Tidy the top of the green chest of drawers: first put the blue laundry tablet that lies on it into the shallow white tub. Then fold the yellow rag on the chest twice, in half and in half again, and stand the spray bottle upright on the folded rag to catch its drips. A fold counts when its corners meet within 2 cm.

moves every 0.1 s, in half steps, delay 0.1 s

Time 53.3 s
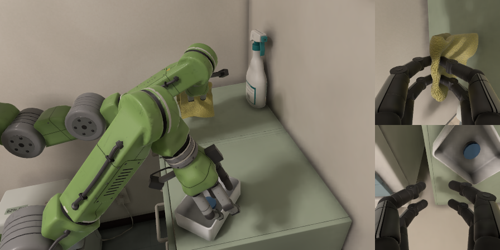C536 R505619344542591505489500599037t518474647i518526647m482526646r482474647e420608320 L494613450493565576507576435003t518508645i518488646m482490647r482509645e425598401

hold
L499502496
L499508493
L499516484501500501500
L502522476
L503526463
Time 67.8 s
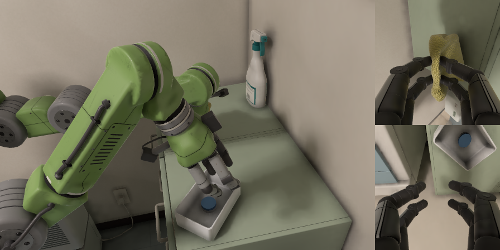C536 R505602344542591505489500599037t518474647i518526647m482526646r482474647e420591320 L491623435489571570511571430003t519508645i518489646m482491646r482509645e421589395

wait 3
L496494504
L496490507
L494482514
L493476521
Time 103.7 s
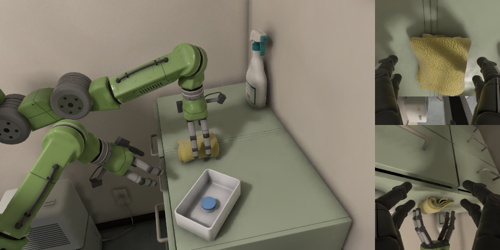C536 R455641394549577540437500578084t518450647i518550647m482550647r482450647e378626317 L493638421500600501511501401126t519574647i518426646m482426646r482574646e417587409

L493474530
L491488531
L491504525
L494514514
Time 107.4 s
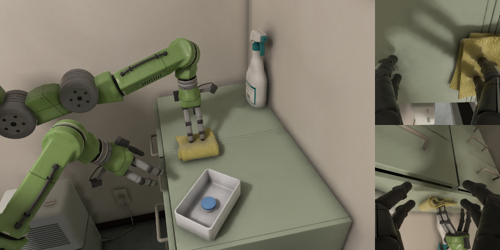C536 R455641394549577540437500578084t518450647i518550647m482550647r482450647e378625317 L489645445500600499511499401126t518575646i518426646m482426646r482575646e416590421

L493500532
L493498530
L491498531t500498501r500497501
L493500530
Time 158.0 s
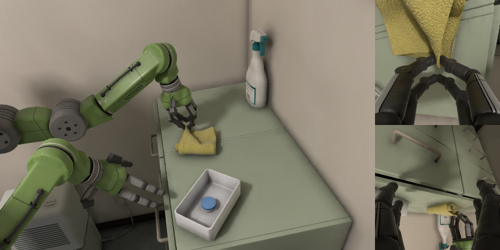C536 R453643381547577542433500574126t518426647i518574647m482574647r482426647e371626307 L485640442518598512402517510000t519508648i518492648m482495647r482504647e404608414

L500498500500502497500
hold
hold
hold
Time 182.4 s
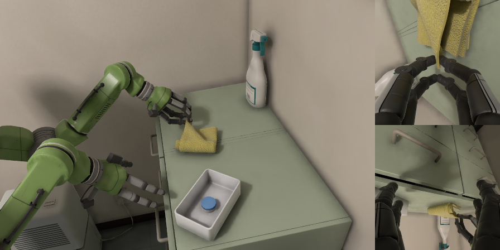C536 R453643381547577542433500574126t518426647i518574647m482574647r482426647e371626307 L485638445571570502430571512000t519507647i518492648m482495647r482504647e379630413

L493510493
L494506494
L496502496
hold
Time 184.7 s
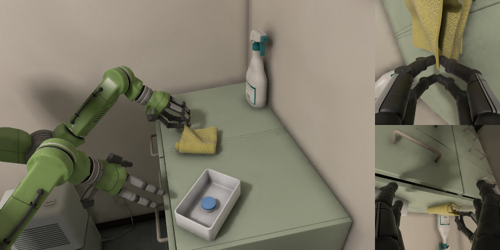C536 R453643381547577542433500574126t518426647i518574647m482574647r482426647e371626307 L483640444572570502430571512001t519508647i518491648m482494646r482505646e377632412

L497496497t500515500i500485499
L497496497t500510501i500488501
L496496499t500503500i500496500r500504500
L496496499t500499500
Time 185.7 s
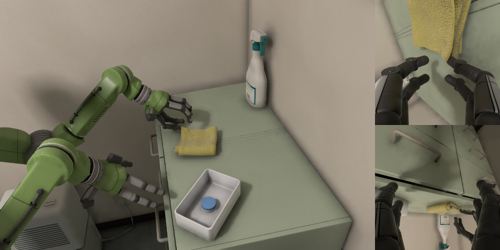C536 R453643381547577542433500574126t518426647i518574647m482574647r482426647e371626307 L483640444571570502430571512028t518522646i518478646m482478647r482522646e377631412

L486496511
L480494517
L479492521
L477486525
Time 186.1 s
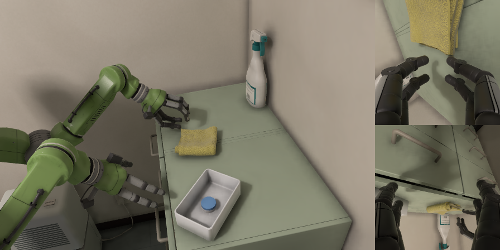C536 R453643381547577542433500574126t518426647i518574647m482574647r482426647e371626307 L480639447572570502430571512028t518522646i518478646m482478647r482522646e375632413

L477478528500498503500
L481468530501496507500
L487460530500494511500
L493450527501490518500
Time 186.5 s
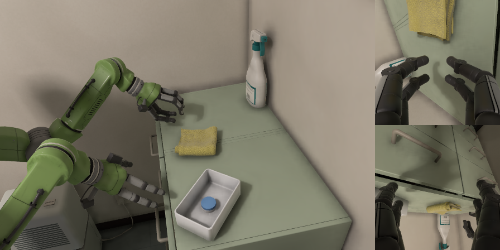C536 R452643381547577542433500574126t518426647i518574647m482574647r482426647e371626307 L476635453570571503429569511028t518522646i518478646m482478647r482522646e376630415

L496444524503486525500
L500446520503486525500
L500452517503488523500
L500464511501490518500
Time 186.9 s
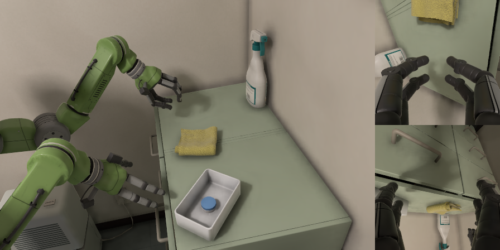C536 R453643381547577542433500575126t518426647i518574647m482574647r482426647e371626307 L475626458558581509419558505028t518522646i518478646m482478647r482522646e385620420

L499474507501494513500
hold
hold
hold
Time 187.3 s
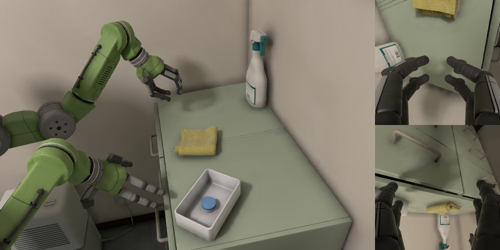C536 R453643381547577542433500574126t518426647i518574647m482574647r482426647e371626307 L475620461550586512413550502028t518522646i518478646m482478647r482522646e390613422

hold
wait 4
Re501498501 Le507506501
R499498499e504506504
Re506510506
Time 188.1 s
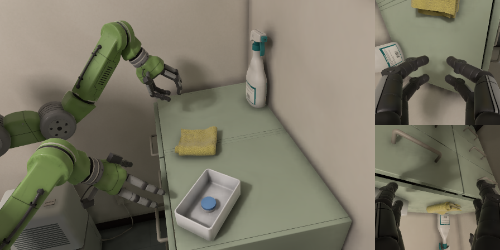C536 R452643381547578542433500574126t518426647i518574647m482574647r482426647e371626307 L475621460550586512413550502028t518522646i518478646m482478647r482522646e390614422

R499496499e508518509 L499498499e510508504
Re510520510 Le511510506
Re511524511 Le513512507
Re513522510 Le513510504
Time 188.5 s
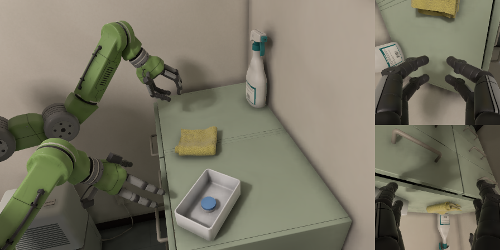C536 R452642381547577542433500574126t518426647i518574647m482574647r482426647e372629308 L475621461550586512413550502028t518522646i518478646m482478647r482522646e392616423

Re513520510 Le513510504
Re511516509 Le510508504
Re508512506 Le507506501
Re507508504 Le506502500
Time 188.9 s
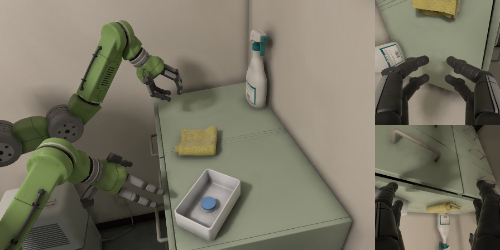C536 R452642381547578542433500574126t518426647i518574647m482574647r482426647e374634310 L475621460550586512413550502028t518522646i518478646m482478647r482522646e394618424

Re504504504 Le506502500
Re503504503 Le506502500
Re503504503 Le503502500
R499500499
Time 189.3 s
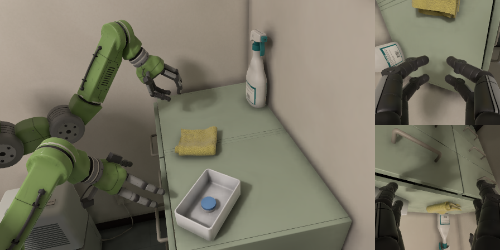C536 R453642381547577542433500574126t518426647i518574647m482574647r482426647e375635310 L475620461550586512413550502028t518522646i518478646m482478647r482522646e394619424

hold
hold
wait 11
L501498499497498497500t500505500i500495500m500495500r500505500
L507500501494494494500t500511500i500490500m500490500r500511500
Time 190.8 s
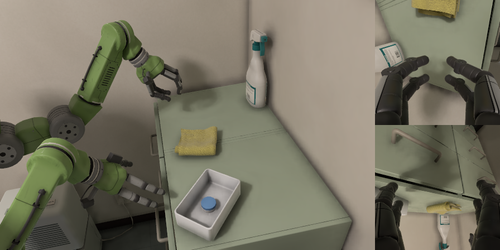C536 R453642381547577542433500574126t518426647i518574647m482574647r482426647e375635311 L475621461550586512413550502028t518522646i518478646m482478647r482522646e394619424

L514500503487490490500t500515500i500485500m500485500r500515500
L521502504483486486500t500516500i500483500m500483500r500517500
L527502507479482481500t500517500i500482500m500482500r500518500
L531504509477478480500t500517500i500482500m500482500r500519500
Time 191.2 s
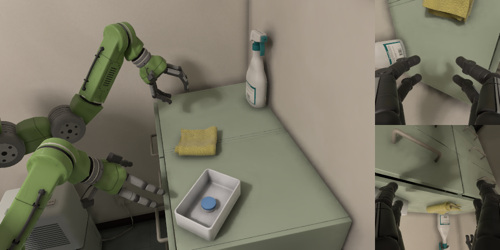C536 R453642381547577542433500574126t518426647i518574647m482574647r482426647e375635311 L479621461555583508418556490064t518540647i518461647m482461647r482539647e394619426

L531504509476478479500t500517500i500482500m500482500r500518500
L532504507476478479500t500518500i500482500m500482500r500518500
L532504507475478477500t500518500i500482500m500482500r500518500
L532504507475478477500t500514499i500485499m500486499r500514499
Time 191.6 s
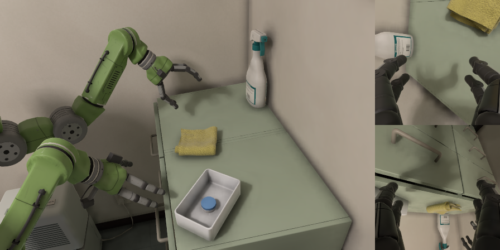C536 R453642381547577542433500574126t518426647i518574647m482574647r482426647e375635311 L486622463565575504430563467111t519564647i518438647m482437648r482563647e394622427

L531504509475478477500t500507500m500492499
L532504507476478479500i500497500r500503500
L532506507476478479500
L532504507475478477500
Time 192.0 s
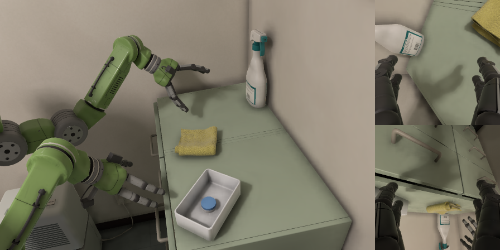C536 R453642381547577542433500574126t518426647i518574647m482574647r482426647e375635311 L494623465575566502446564445126t519574647i518426646m482426646r482574646e393625428

L531504506475476477500
L531504506476476479500
L533504504476478479500
L534506506476478479500
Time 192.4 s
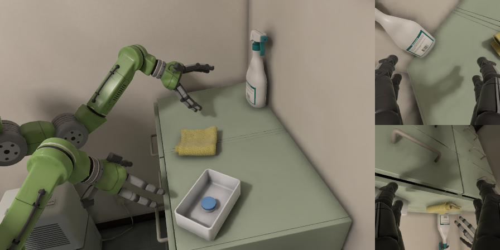C536 R453642381547577542433500574126t518426647i518574647m482574647r482426647e375635311 L501624467584555504465559427126t519574647i518426647m482426646r482574647e393628427

L534504506475478477500
L532504507476478479500
L531504506476478479500
L533504504476478479500
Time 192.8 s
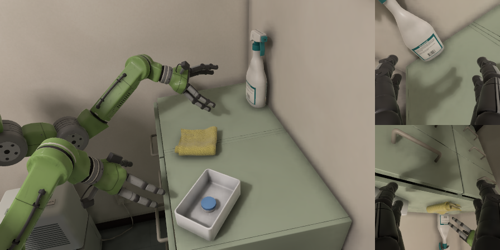C536 R453642381547577542433500575126t518426647i518574647m482574647r482426647e375635311 L508625469590543509486547413126t519574647i518426647m482426646r482574647e393630426

L533506504475478477500
L534504506475476477500
L534506506476476479500
L533504504476478479500
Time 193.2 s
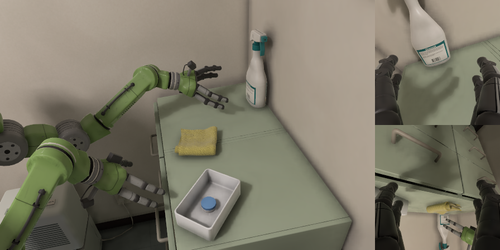C536 R453642381547577542433500575126t518426647i518574647m482574647r482426647e375635311 L516626471593532516506531405126t519574647i518426647m482426646r482574647e394632424

L533504504476478479500
L533504504476478479500
L530504504477478480500
L527502504480482483500
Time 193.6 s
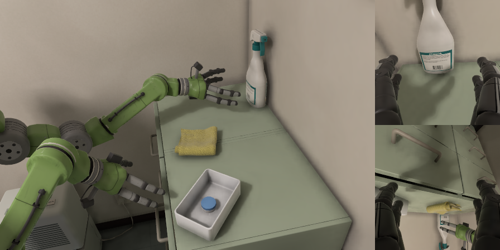C536 R453642381547577542433500575126t518426647i518574647m482574647r482426647e375635311 L523628472594522526524511404126t519574647i518426647m482426646r482574647e397632423

L518502502486486489500
L511498500492492491500
hold
hold
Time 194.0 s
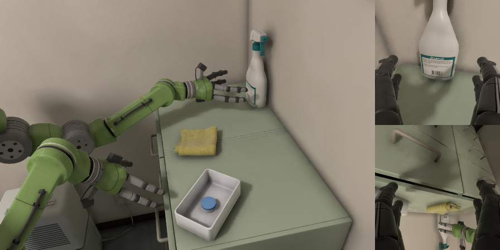C536 R453642381547577542433500575126t518426647i518574647m482574647r482426647e375635311 L527628473593518532532500405126t519574647i518426647m482426646r482574647e399631421

L499498499500498500500
hold
hold
L504500499
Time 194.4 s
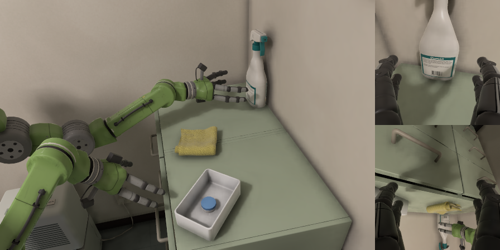C536 R453642381547577542433500575126t518426647i518574647m482574647r482426647e375635311 L527628473593518533533500406126t519574647i518426647m482426646r482574647e400631421

L511504503
L523508506
L534510509
L542510512
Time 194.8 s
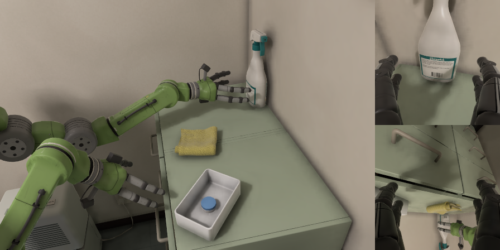C536 R453642381547577542433500575126t518426647i518574647m482574647r482426647e375635311 L531629474593517533533500406126t519574647i518426647m482426646r482574647e402630422

L547510513
L548508514
L548506514
L541502513
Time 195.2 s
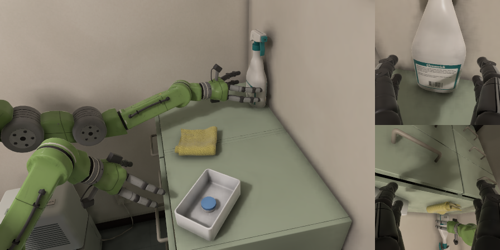C536 R453642381547577542433500575126t518426647i518574647m482574647r482426647e375635311 L541632477593517533533500406126t519574647i518426647m482426646r482574647e410623425

L532502510
L521500507
L511498503
L503498500
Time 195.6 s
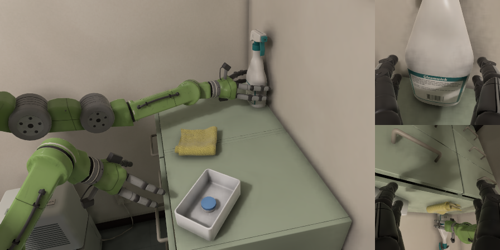C536 R453642381547577542433500575126t518426647i518574647m482574647r482426647e375635311 L547633480593517533533500406126t519574647i518426647m482426646r482574647e418614428

hold
hold
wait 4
L497494497
hold
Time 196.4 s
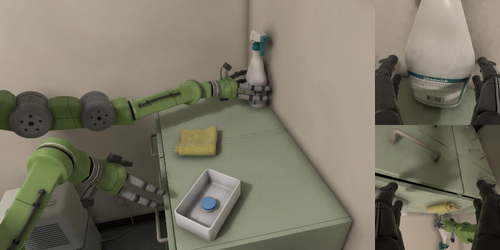C536 R453642381547577542433500575126t518426647i518574647m482574647r482426647e375635311 L548633480593518533533500406126t519574647i518426647m482426646r482574647e419612429

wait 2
Lt500495500i500505500m500505500r500495500
hold
Lt500496500i500504500m500505500r500496500
Lt500497500i500504500m500505500r500496500
Lt500497500i500504500m500505500r500496500
Lt500497500i500504500m500505500r500496500
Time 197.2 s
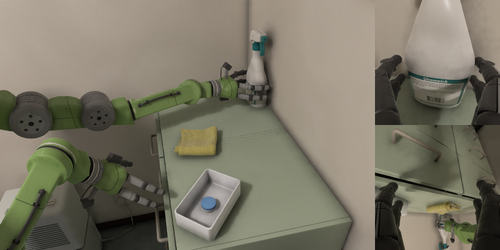C536 R453642381547577542433500574126t518426647i518574647m482574647r482426647e375635311 L548633480593518533533500406118t519568647i518433647m482434647r482567647e419612429

Lt500497500i500504500m500504500r500497500
Lt500497500i500504500m500504500r500497500
Lt500497500i500504500m500504500r500497500
Lt500497500i500504500m500504500r500497500
Lt500497500i500504500m500504500r500497500
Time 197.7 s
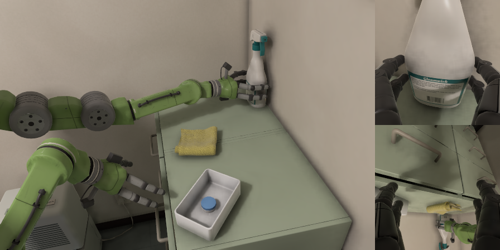C536 R453642381547577542433500574126t518426647i518574647m482574647r482426647e375635311 L548633480593518533533500406108t519563647i518439647m482440647r482562647e419612429

Lt500497500i500504500m500505500r500497500
Lt500497500i500504500m500500499r500497500
Lt500497500i500504500m500499500r500502500
Lt500501500i500499500m500501501r500501500
Lt500489500i500518500m500520501r500481501
Lt500475499i500537497m500540497r500461498
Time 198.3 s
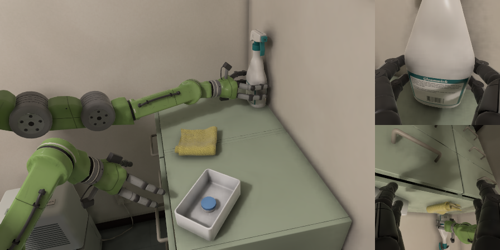C536 R453642381547577542433500574126t518426647i518574647m482574647r482426647e375635311 L548633480593518533533500406100t519559647i518443647m482442646r482561647e419612429

Lt500464497i500550491m500552491r500448493
Lt500466497
Li500550491
Lr500450493
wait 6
L493492496
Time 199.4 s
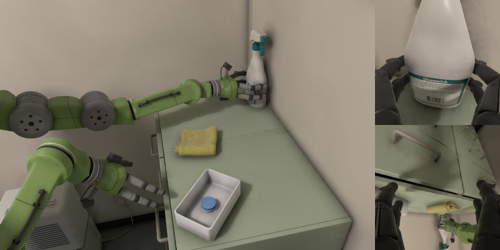C536 R453642381547577542433500574126t518426647i518574647m482574647r482426647e375635311 L548633480593518533533500406094t519556647i518446647m482445647r482557647e419612429

L492486494
L489474494501500499500
L487458493
L482440490
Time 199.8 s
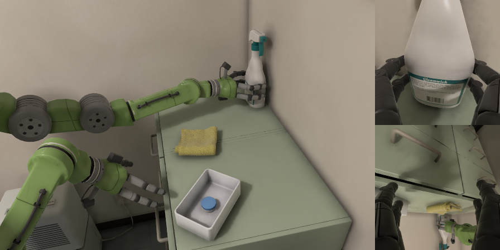C536 R453643381547578542433500574126t518426647i518574647m482574647r482426647e375635311 L547632480593518533533500406094t518556647i518446647m482445647r482557647e418614428

L476432487
L468438479501502499500
L462444473501506499500
L452458460500508500500
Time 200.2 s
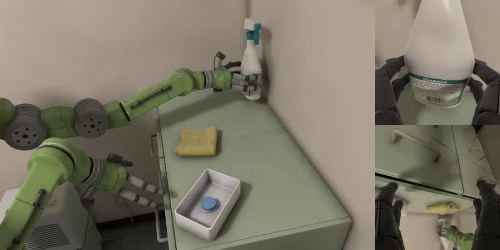C536 R453642381547578542433500574126t518426647i518574647m482574647r482426647e375635310 L542621477593518532533501405094t518556647i518446647m482445647r482557647e413616426

L444466452500510497500e456546481
L437478439500512497500e449552474
L431484433501514499500e444550471
L430484429501516499500e441542471
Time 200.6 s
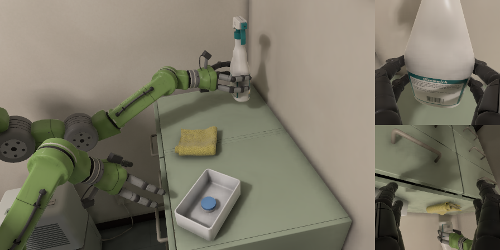C536 R453642381547578542433500574126t518426647i518574647m482574647r482426647e375636311 L530617467595518525526500403094t518556647i518446647m482445647r482557647e403626422

L427488429500516500500e441540471
L427490429499516499500e441538471
L428490427499516499500e442536473
L430490429501518499500e442530473
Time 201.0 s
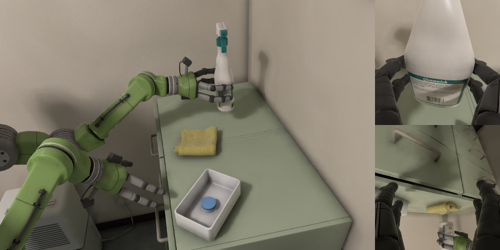C536 R453642381547578542433500574126t518426647i518574647m482574647r482426647e375635311 L515615453597518515516500401094t518556647i518446647m482445647r482557647e390634416

L430490429501518499500
L428492430500516500500
L431494430499516499500
L440498439499514499500
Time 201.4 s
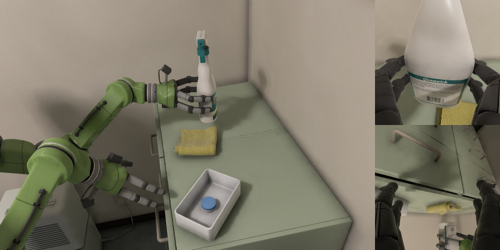C536 R453642381547578542433500574126t518426647i518574647m482574647r482426647e375635311 L500615439598518505505501400094t518556647i518446647m482445647r482557647e378640410

L448506447499512499500
L461514460500508500500
L470520470501506499500
L482520479
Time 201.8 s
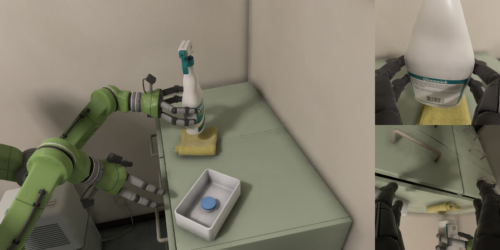C536 R453642381547578542433500574126t518426647i518574647m482574647r482426647e375635311 L491617430598518499498501400094t518556647i518446647m482445647r482557647e367643406

L487520487
L493512493
L496506496
L496500496
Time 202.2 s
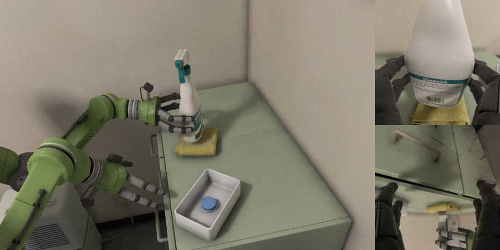C536 R453642381547578542433500574126t518426647i518574647m482574647r482426647e375635311 L489622427598517497497501400094t518556647i518446647m482445647r482557647e363645404

hold
hold
hold
L499496499
L500500500
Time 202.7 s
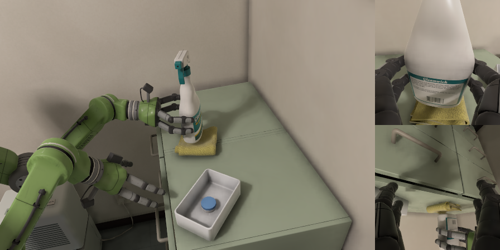C536 R453642381547578542433500574126t518426647i518574647m482574647r482426647e375635311 L488622427598517497497501400094t518556647i518446647m482445647r482557647e362645404

L500506500499500501500
L499508499
L497506497
L497506497
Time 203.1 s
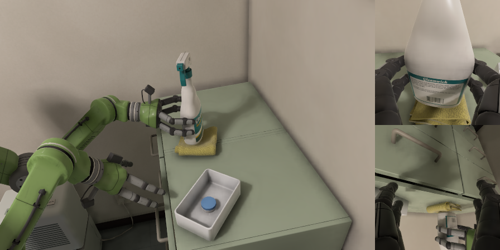C536 R453642381547578542433500574126t518426647i518574647m482574647r482426647e375635311 L489625427598518497497500400094t518556647i518446647m482445647r482557647e362646404

L497506497
L497508497
L496506496
L496506496
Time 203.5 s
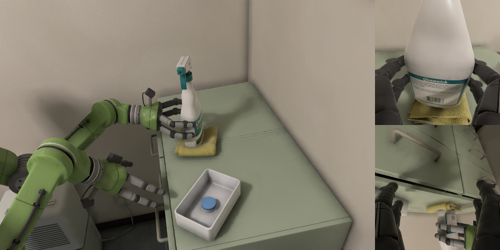C536 R453642381547578542433500574126t518426647i518574647m482574647r482426647e375635311 L489627427598518497497500400094t518556647i518446647m482445647r482557647e361646403

L497506497
L497508497
L497510497
L497510497
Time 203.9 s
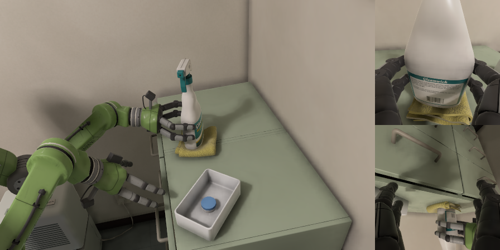C536 R453642381547577542433500574126t518426647i518574647m482574647r482426647e375635311 L489629427598518497497500400094t518556647i518446647m482445647r482557647e361647403

L499512499
L499516499
L499518499
L499520499499500501500
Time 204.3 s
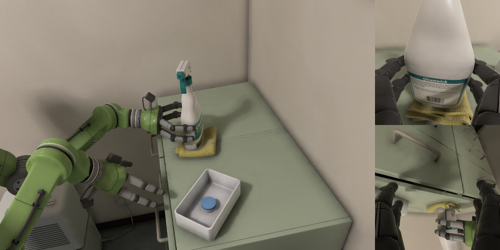C536 R452642381547577542433500574126t518426647i518574647m482574647r482426647e375635311 L489630427599517497497500400094t519556647i518446647m482445647r482557647e360647403

L499496499499500501500
hold
hold
hold
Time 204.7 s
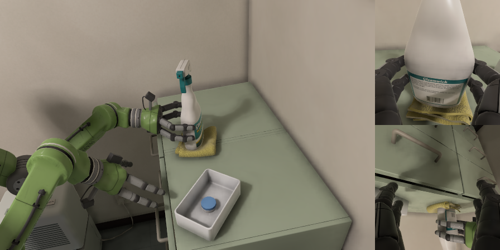C536 R453643381547578542433500575126t518426647i518574647m482574647r482426647e375635311 L489629427598517497497500400094t519556647i518446647m482444647r482557647e360647403

hold
hold
L499496499
hold
